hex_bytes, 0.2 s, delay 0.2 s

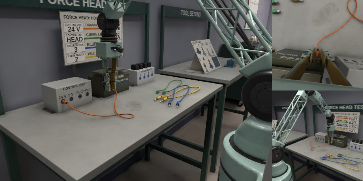R -142 315 1112, 0 100 0, -63 0 -78, 30. Camera 1234, 0 29 96, 100 0 0

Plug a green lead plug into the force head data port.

8A775D66D8067F262DD3C
